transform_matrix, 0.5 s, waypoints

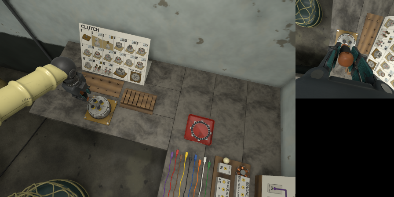R 762 -146 269, 3 4 -100, 100 6 4, 31. Base. Camera 543 -581 1071, 37 17 -91, 41 -91 0
matrix: -0.061 0.998 0.034 0.762 0.997 0.060 0.038 -0.146 0.036 0.036 -0.999 0.269; gripper: 0.031
base: 0.000 0.000 0.000

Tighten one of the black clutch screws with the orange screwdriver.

matrix: -0.524 0.851 0.007 0.766 0.851 0.524 0.041 -0.145 0.031 0.027 -0.999 0.277; gripper: 0.000
